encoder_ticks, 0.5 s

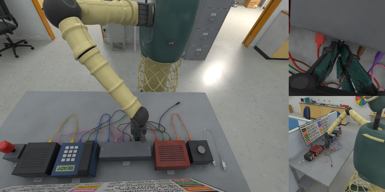R joints 111 34 36 103 -78 -47 56, 721 -216 861, 0 0 -100, 1 -100 0, 11. Torso joints 735. Base. Camera 1024 -234 1593, -64 7 -77, 3 100 6
3314,2431,2459,3224,1159,1517,2684,11,735,0,0,2048

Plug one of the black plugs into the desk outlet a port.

3315,2433,2460,3218,1164,1515,2674,0,735,0,0,2048
